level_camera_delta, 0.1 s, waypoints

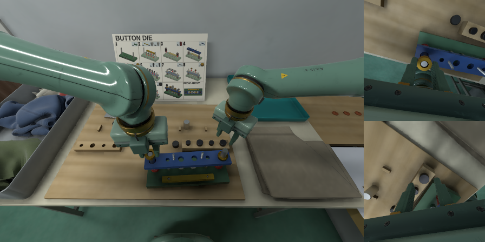R 149 405 268, 0 100 0, 72 0 -69, 40. L -87 348 181, 0 100 -1, 100 0 7, 29. Base. Head 0 50. Camera 498, 0 77 64, 100 0 0

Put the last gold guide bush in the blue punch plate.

R500500500 L501514501501500500471 B500500500
